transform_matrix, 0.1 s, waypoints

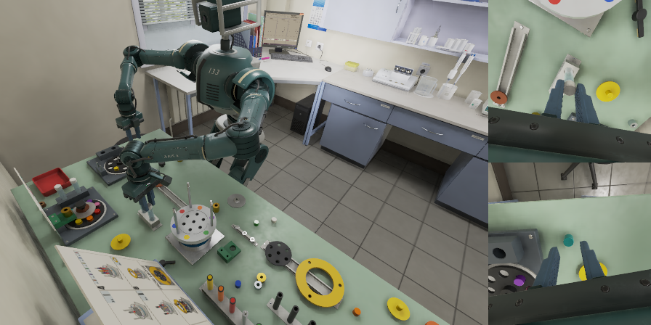R 400 -215 51, 0 1 -100, -94 -34 0, 33. L 516 272 105, 0 1 -100, 91 42 1, 18. Base. Camera 630 855 739, -51 -58 -63, -78 62 7
right matrix: 0.343 -0.940 -0.001 0.400 -0.939 -0.343 0.008 -0.215 -0.007 -0.002 -1.000 0.051; gripper: 0.033
left matrix: -0.423 0.906 0.005 0.516 0.906 0.423 0.005 0.272 0.003 0.007 -1.000 0.105; gripper: 0.018
base: 0.000 0.000 0.000

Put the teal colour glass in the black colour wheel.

right matrix: 0.339 -0.941 -0.002 0.401 -0.941 -0.339 0.007 -0.215 -0.007 0.000 -1.000 0.045
left matrix: -0.428 0.904 0.014 0.516 0.904 0.428 0.004 0.271 -0.002 0.014 -1.000 0.104; gripper: 0.000
